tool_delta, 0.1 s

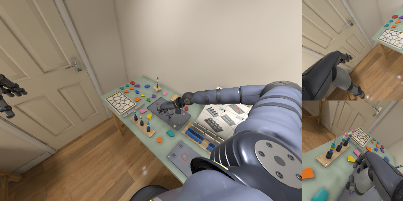R 89 558 432, -9 99 -7, -86 -4 51, 12, tips 17 28 106, 17 66 108, 6 43 74, -10 41 65, -21 39 59. L -441 230 235, 0 100 0, 51 0 -86, 96, tips 15 12 123, 21 -106 124, 4 -106 125, -13 -107 122, -28 -104 102. Base. Head -31 44. Camera 669, 0 69 73, 100 0 0

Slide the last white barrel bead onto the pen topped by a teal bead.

R484458525502494512501t500500500i500500500m500500500r500500500l500500500 L500500500 B500500500 E501500
